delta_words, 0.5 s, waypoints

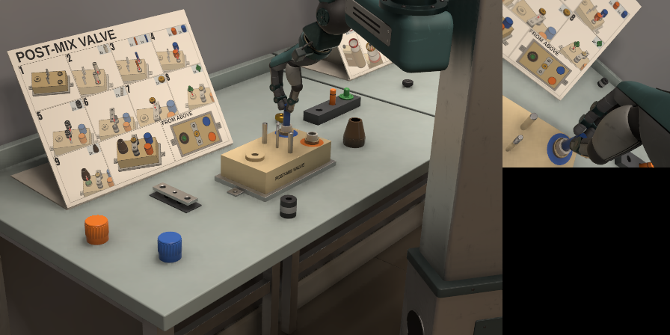R 77 612 1570, 0 100 0, -64 0 77, 5, tips 16 35 124, 21 53 125, 4 56 126. Base. Camera 731, 1 43 90, 100 -1 0

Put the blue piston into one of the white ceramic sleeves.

R left 1 down 30 near 1 tipaway 0 close 5t499507498i499498499m500495498 B500500500
